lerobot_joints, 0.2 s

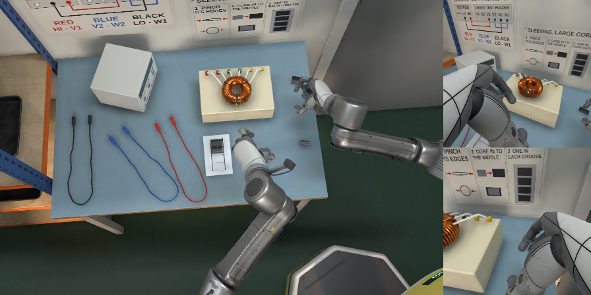R joints 32 26 -37 98 5 -71 99, 741 -140 99, 35 47 -81, 80 -60 -1, 27, tips 15 21 122, 16 81 123, 7 47 80, -11 43 71. L joints 45 45 -51 122 24 -68 100, 659 71 224, 18 -55 -81, -98 -19 -9, 28, tips 15 -20 122, 17 -81 124, 7 -47 80, -11 -43 71. Torso joints 751. Base. Camera 394 354 1382, 26 -15 -95, -56 -83 -2
{"right_j1.pos": 32.4, "right_j2.pos": 25.9, "right_j3.pos": -37.1, "right_j4.pos": 97.8, "right_j5.pos": 5.1, "right_j6.pos": -70.9, "right_j7.pos": 99.1, "right_grip.pos": 26, "right_thumb_x.pos": 14.8, "right_thumb_y.pos": 20.6, "right_thumb_z.pos": 121.7, "right_index_x.pos": 16.5, "right_index_y.pos": 81.3, "right_index_z.pos": 123.5, "right_middle_x.pos": 7.0, "right_middle_y.pos": 46.8, "right_middle_z.pos": 79.7, "right_ring_x.pos": -10.8, "right_ring_y.pos": 43.3, "right_ring_z.pos": 71.3, "left_j1.pos": 45.3, "left_j2.pos": 45.2, "left_j3.pos": -51.0, "left_j4.pos": 121.6, "left_j5.pos": 24.2, "left_j6.pos": -68.1, "left_j7.pos": 99.5, "left_grip.pos": 27, "left_thumb_x.pos": 14.7, "left_thumb_y.pos": -20.0, "left_thumb_z.pos": 121.9, "left_index_x.pos": 16.6, "left_index_y.pos": -81.2, "left_index_z.pos": 123.7, "left_middle_x.pos": 6.9, "left_middle_y.pos": -47.0, "left_middle_z.pos": 80.4, "left_ring_x.pos": -10.6, "left_ring_y.pos": -43.5, "left_ring_z.pos": 70.9, "t1.pos": 750.8, "forward.pos": 0.0, "left.pos": 0.0, "turn_left.pos": 0.0}

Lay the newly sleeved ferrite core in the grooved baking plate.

{"right_j1.pos": 32.1, "right_j2.pos": 27.2, "right_j3.pos": -34.6, "right_j4.pos": 91.4, "right_j5.pos": 4.3, "right_j6.pos": -66.5, "right_j7.pos": 100.8, "right_grip.pos": 26, "right_thumb_x.pos": 15.3, "right_thumb_y.pos": 20.4, "right_thumb_z.pos": 121.7, "right_index_x.pos": 16.4, "right_index_y.pos": 81.5, "right_index_z.pos": 123.5, "right_middle_x.pos": 7.0, "right_middle_y.pos": 46.9, "right_middle_z.pos": 79.5, "right_ring_x.pos": -10.8, "right_ring_y.pos": 43.3, "right_ring_z.pos": 71.4, "left_j1.pos": 44.1, "left_j2.pos": 38.4, "left_j3.pos": -52.8, "left_j4.pos": 122.9, "left_j5.pos": 12.5, "left_j6.pos": -84.3, "left_j7.pos": 112.4, "left_grip.pos": 27, "left_thumb_x.pos": 14.8, "left_thumb_y.pos": -19.8, "left_thumb_z.pos": 121.9, "left_index_x.pos": 16.6, "left_index_y.pos": -81.3, "left_index_z.pos": 123.7, "left_middle_x.pos": 6.2, "left_middle_y.pos": -47.0, "left_middle_z.pos": 80.0, "left_ring_x.pos": -10.6, "left_ring_y.pos": -43.3, "left_ring_z.pos": 70.3, "t1.pos": 750.6, "forward.pos": 0.0, "left.pos": 0.0, "turn_left.pos": 0.0}
